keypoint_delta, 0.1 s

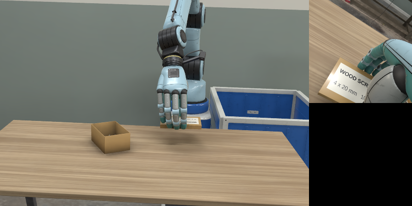R 92 389 1210, 9 100 -1, -6 -1 -100, 80, tips 18 7 148, 25 104 149, 5 105 149, -15 105 145, -33 102 130. Camera 1202, 1 27 96, 100 -3 0

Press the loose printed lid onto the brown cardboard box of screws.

R480487498509499483497501514t500505500i500498500m500499500r500499500l500500500
